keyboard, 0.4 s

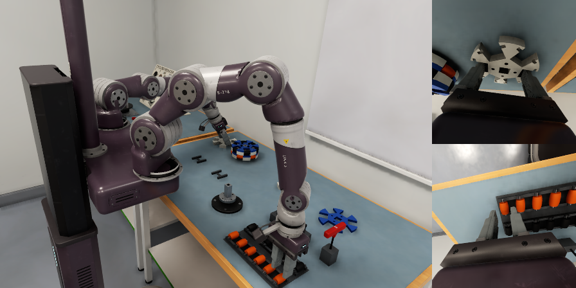R 198 613 603, -1 100 0, -57 0 82, 30. L 74 647 1511, 42 90 14, -32 0 95, 80. Base. Camera 669, 2 41 91, 100 -4 0

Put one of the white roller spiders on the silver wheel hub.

L> x25
